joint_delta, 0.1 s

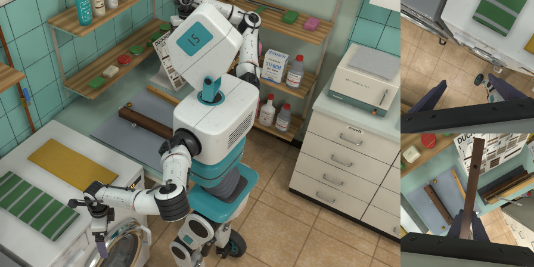R joints 131 56 -107 89 -67 108 68, 443 -348 1172, 0 0 -100, -57 -82 0, 24. L joints 55 136 -78 130 100 -64 35, 150 517 947, 0 0 -100, 64 -77 -1, 128. Torso joints 388. Base. Camera -519 990 2254, 38 -60 -71, -82 -57 5

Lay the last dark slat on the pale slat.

R513539494484476526519476 L500501500500500500500500 B500500500
